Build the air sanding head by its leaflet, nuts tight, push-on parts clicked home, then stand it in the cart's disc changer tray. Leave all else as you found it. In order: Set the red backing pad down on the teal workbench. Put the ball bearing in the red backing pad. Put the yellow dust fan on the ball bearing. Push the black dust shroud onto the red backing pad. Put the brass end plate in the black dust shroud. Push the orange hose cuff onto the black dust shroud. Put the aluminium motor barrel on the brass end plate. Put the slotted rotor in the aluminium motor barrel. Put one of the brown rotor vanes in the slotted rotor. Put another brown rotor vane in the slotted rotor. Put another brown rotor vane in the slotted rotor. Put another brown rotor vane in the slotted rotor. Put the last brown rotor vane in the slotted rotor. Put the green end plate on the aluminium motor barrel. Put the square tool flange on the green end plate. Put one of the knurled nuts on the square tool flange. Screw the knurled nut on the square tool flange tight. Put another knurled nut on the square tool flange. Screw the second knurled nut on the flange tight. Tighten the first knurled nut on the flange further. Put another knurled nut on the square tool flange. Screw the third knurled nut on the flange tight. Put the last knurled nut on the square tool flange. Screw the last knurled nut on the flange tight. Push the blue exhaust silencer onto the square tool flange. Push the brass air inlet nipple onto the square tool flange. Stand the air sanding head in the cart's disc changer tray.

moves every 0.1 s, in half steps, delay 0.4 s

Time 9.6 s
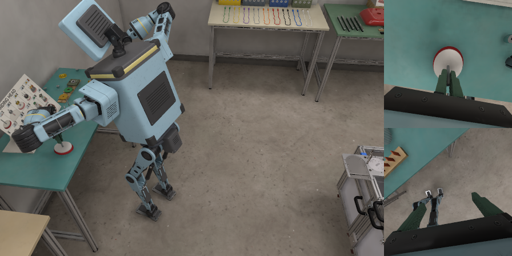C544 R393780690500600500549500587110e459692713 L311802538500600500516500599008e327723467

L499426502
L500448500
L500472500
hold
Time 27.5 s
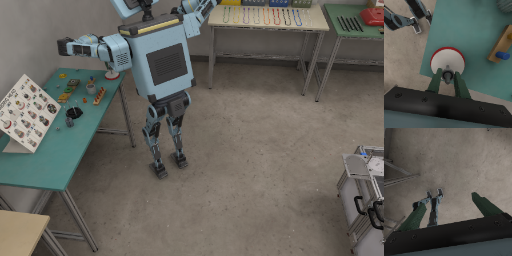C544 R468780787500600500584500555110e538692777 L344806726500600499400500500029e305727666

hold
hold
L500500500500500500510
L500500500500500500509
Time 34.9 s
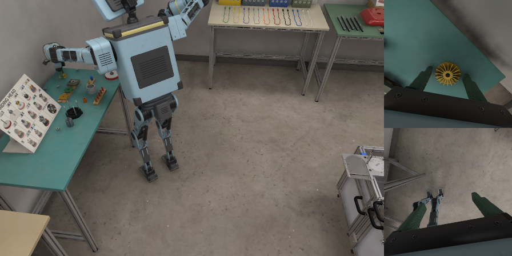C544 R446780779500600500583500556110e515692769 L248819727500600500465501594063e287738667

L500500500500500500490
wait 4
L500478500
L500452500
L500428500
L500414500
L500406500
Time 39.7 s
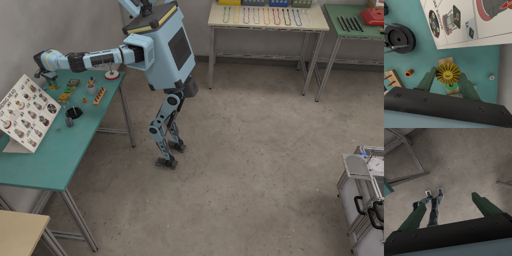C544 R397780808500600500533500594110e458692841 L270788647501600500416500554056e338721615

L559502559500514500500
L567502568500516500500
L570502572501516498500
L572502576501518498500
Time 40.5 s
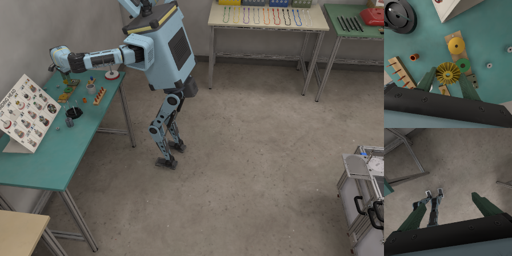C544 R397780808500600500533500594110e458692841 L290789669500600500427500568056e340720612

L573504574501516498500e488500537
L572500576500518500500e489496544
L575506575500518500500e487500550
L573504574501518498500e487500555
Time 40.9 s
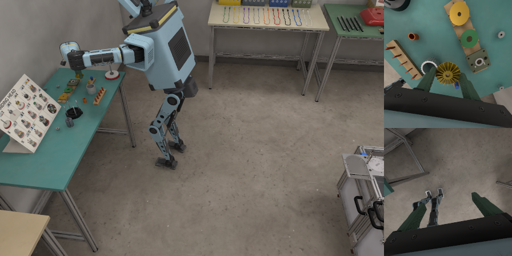C544 R397780808500600500533500594110e458692841 L306790685500600499436501577056e338719618

L573504574501518498500
L572502576500518500500
L571502573500518500500
L567502568500516500500
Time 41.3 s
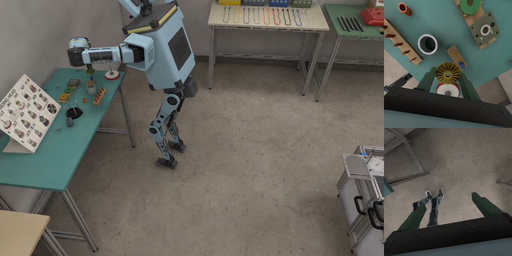C544 R397780808500600500533500594110e458692841 L321790701500600500447500585056e335718628

L561502562502514501500
L547504547503512499500
L534506533501508498500
L517504519500504500500
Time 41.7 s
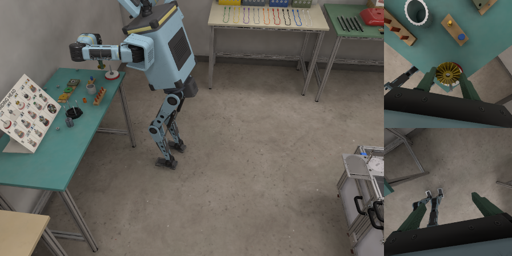C544 R397780808500600500533500594110e458692841 L336791717500600499459501591056e333719643

L506502506e501494510
hold
hold
L500502500
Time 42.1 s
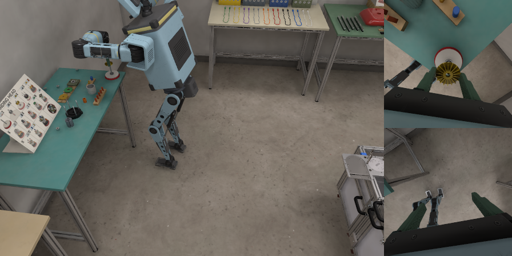C544 R397780808500600500533500594110e458692841 L344792725500600500464500593056e333720652

L501504503
L500508504
L501510503
L502512501
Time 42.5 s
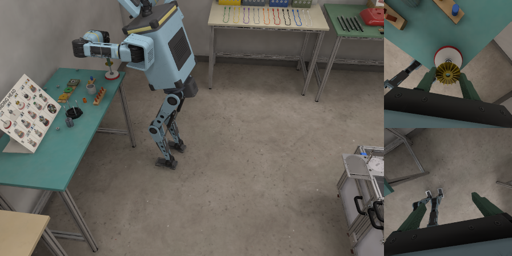C544 R397780808500600500533500594110e458692841 L344792725500600500464500593056e333719652

L500512500
L500512500
L500508500
L500504500
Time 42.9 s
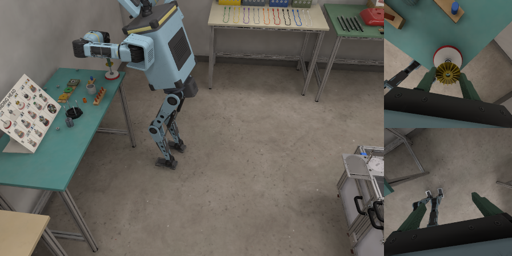C544 R397780808500600500533500594110e458692841 L344794726500600500464500593056e333721653

hold
hold
L500520500
L500542500
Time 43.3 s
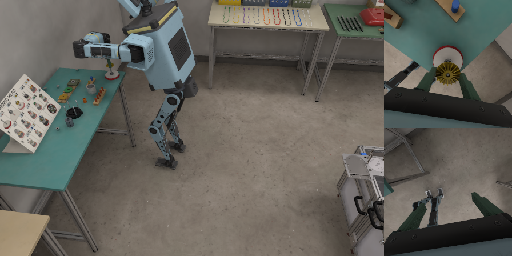C544 R397780808500600500533500594110e458692841 L344796726500600500464500593056e333722653

L502558501
L501560503
L502554501
L500540500
L500522500
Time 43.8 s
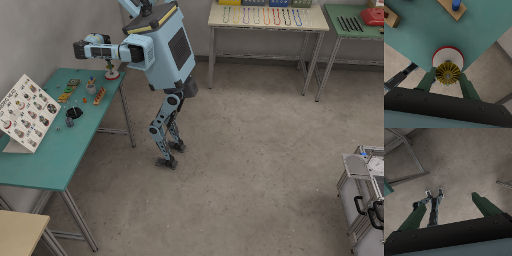C544 R397780808500600500533500594110e458692841 L344802726500600500464500593056e334726654

hold
hold
hold
L498500499500500500511
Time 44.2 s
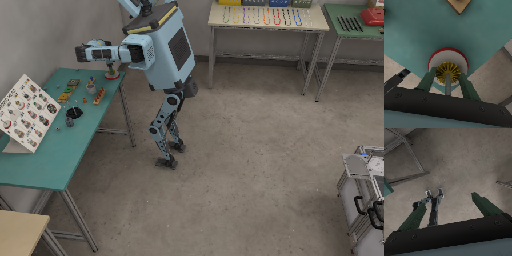C544 R397780808500600500533500594110e458692841 L344812726500600500464500593055e334731655

hold
L500500500
hold
L500488500
L500468500
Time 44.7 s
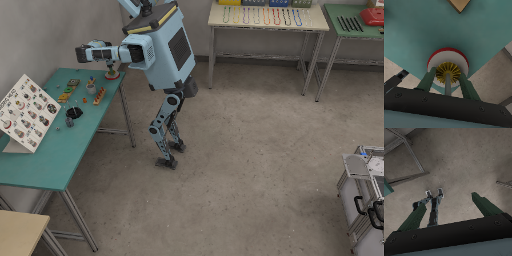C544 R397780808500600500533500594110e458692841 L344812726500600500464500593066e334731655

L500444500
L500426500e498452492
L496416491
L491412476500502500500
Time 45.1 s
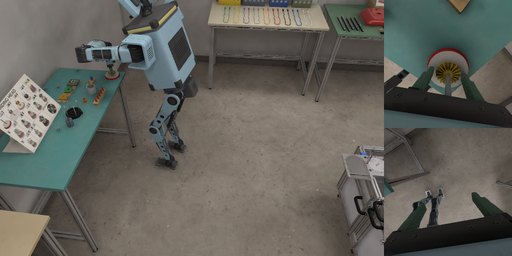C544 R397780808500600500533500594110e458692841 L344811726500600500464500593066e334730655

L481434452499504497500
L471468426500508500500
L466494407500510500500
L465502404498510499500
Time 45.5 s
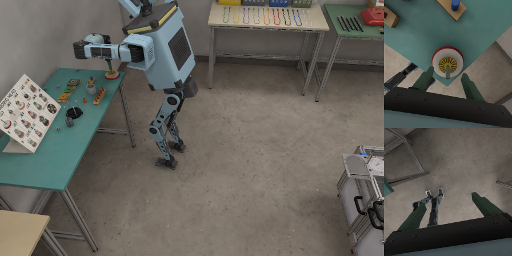C544 R397780808500600500533500594110e458692841 L344794725499600500465500594066e333719650

L463502403498508499514e515496405
L465504404500508500500e522494404
L465504404500510500500
L463502403498510499500
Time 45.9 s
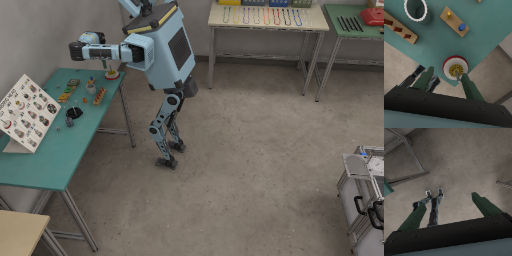C544 R397780808500600500533500594110e458692841 L338788708500600501470499595066e334717631

L463504403498508499500
L463502403500508500500
L465502404500510500500
L465502404500510500500e546502432
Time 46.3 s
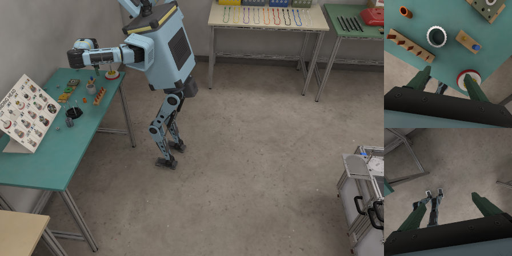C544 R397780808500600500533500594110e458692841 L331788687500600501477499597080e340717611

L463502403499508502500e546500439
L463502403499508502500e549504443
L463502403498510499500
L463504403498510499500
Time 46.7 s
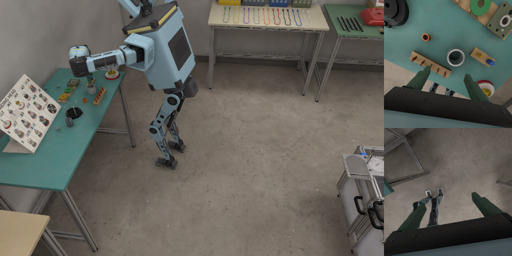C544 R397780808500600500533500594110e458692841 L323789666500600501484499599080e350719594

L465506404498508499500
L464502406499508502500
L465500409499510502500
L467502412500508500500
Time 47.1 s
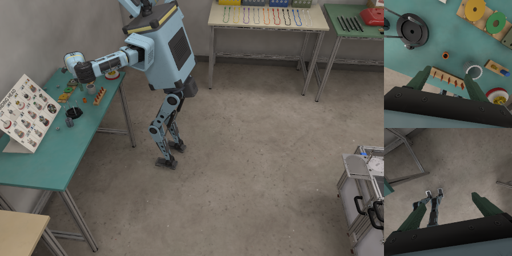C544 R397780808500600500533500594110e458692841 L316789645500600501491500600080e361720583

L473502427500506500500
L479502444500506500500
L486500464
hold
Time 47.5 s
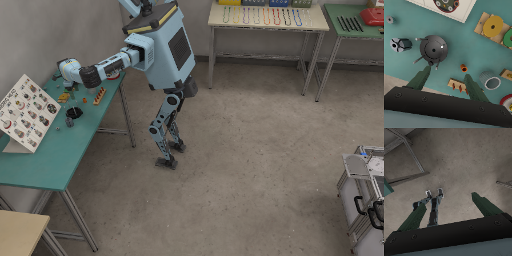C544 R397780808500600500533500594110e458692841 L309790625500600500497500600080e368722577

L499500497
hold
hold
L497520505497502501500
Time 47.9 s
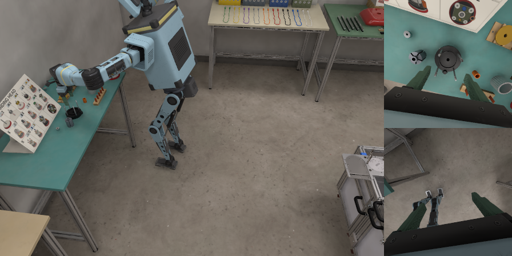C544 R397780808500600500533500594110e458692841 L305790614501600501501499600080e370722576

L495542509
L497558505
L497562501e488506509
L500566500e488506509
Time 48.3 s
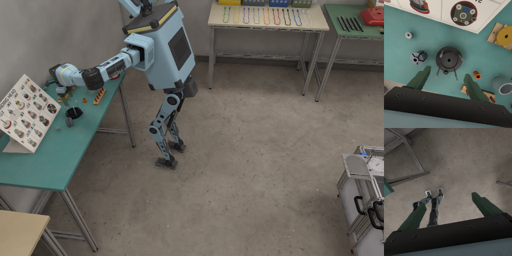C544 R397780808500600500533500594110e458692841 L305792614500600500501500600080e369723576

L499562502e487508511
L502554501
L500540500
L501524498
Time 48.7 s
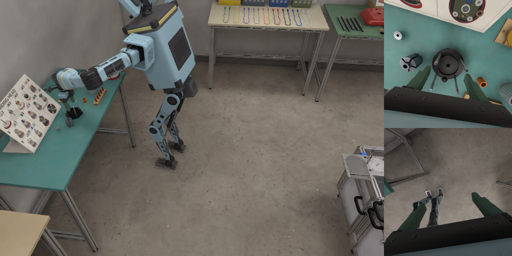C544 R397780808500600500533500594110e458692841 L304805615500600499502501600080e366724578

L500508500
hold
L500502500500502500460
L500502500500502500460
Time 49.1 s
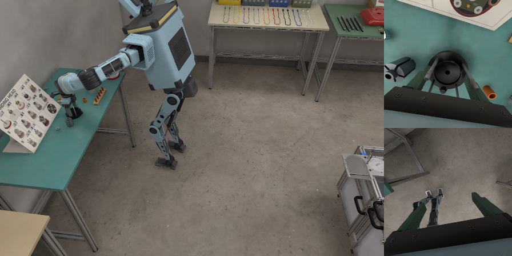C544 R397780808500600500533500594110e458692841 L304814615500600499502501600080e364726580

L500502500500500500460
L502502501498500499490
L502502501497500501490
L502502501500500500490
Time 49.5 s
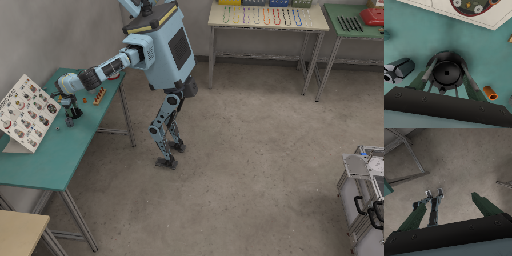C544 R397780808500600500533500594110e458692841 L304814615500600500502500600066e364726580

hold
L501502498
hold
hold
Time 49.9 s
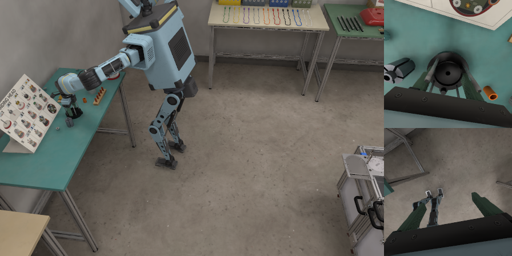C544 R397780808500600500533500594110e458692841 L304814615500600500502500600065e364726580

hold
L502480504
L505460515498498499500
L514450545500494500500
L527456570500492500500
L532464589500492500500
L537472597501492498500e474488522
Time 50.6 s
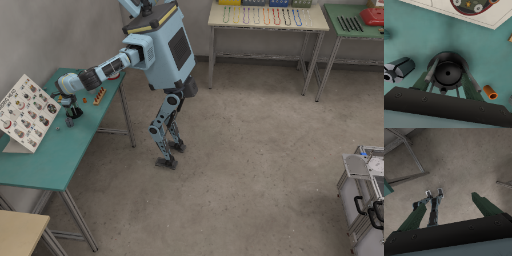C544 R396780808500600500533500594110e458692841 L305811616500600500502500600065e365726579

L538476600501490498500e467486530
L539476598500490500500e464488535
L538476602500490500500e460490542
L538478600500490500500e456490549
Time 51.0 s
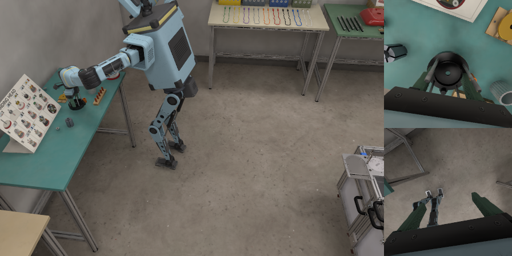C544 R397780808500600500533500594110e458692841 L310803631500600500496500600065e361724582

L538478600500490500500e456490553
L539478598501490498500e456490560
L538476600503490499500e458488566
L538478600502490501500e458488573
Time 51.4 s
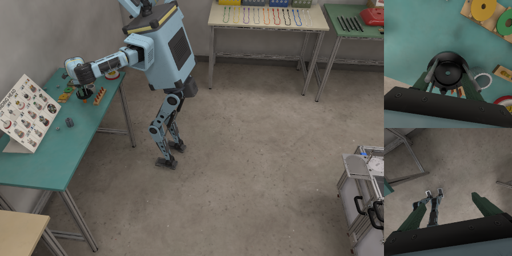C544 R397780808500600500533500594110e458692841 L318798653500600499489501599065e353721591

L538478600500490500500e460488578
L538476600500492500500e464488583
L539478601500492500500e468488588
L538480600500490500500e473490595
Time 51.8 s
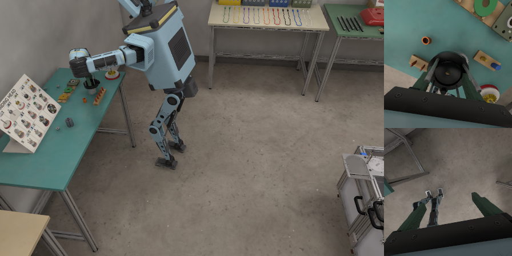C544 R397780807500600500533500594110e458692841 L326793675500600500481500598065e343719606

L538482600500490500500e480490597
L538488600501490498500e486494598
L536492594503490499500e492498595
L534498586502492501500e497502586
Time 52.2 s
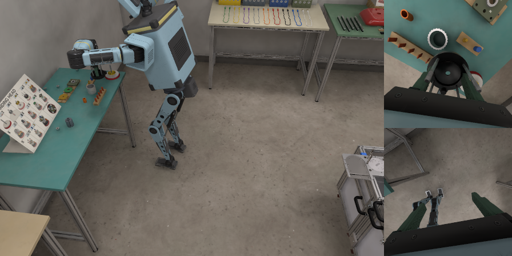C544 R397780808500600500533500594110e458692841 L333788697500600499474500597065e336716625

L527504566502494501500e502504570
L517506547500496500500
L508506523
hold
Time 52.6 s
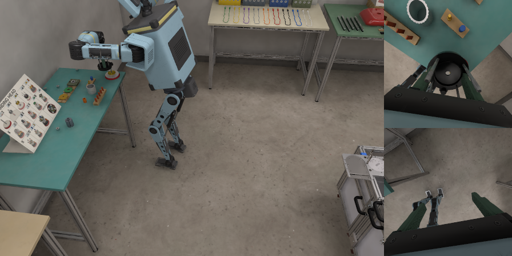C544 R397780808500600500533500594110e458692841 L341786718500600500467500594065e333716646

hold
hold
hold
L502504501
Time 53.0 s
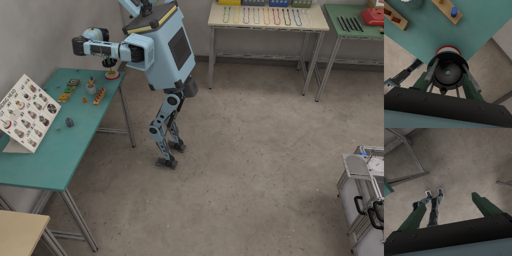C544 R397780808500600500533500594110e458692841 L344788726500600499465501594065e334717653

L502508501
L503510499
L503508499
L500510500
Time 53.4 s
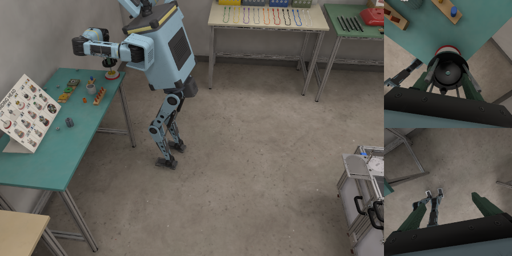C544 R397780808500600500533500594110e458692841 L344788726500600500465500594065e334717653

L500510500
L500510500
L500508500
L500508500
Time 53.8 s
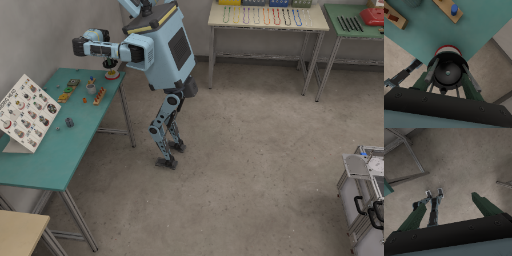C544 R397780808500600500533500594110e458692841 L344790726500600500465500594065e334718653

L500510500
L500510500
L500508500
L500506500
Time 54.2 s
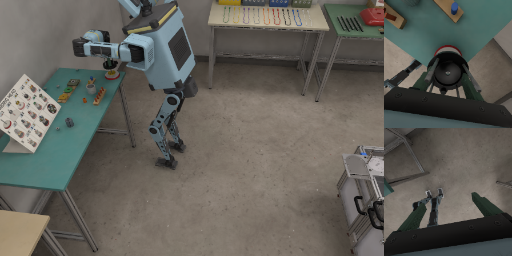C544 R397780808500600500533500594110e458692841 L344792726500600499465501594065e334719653

hold
hold
hold
L502518501
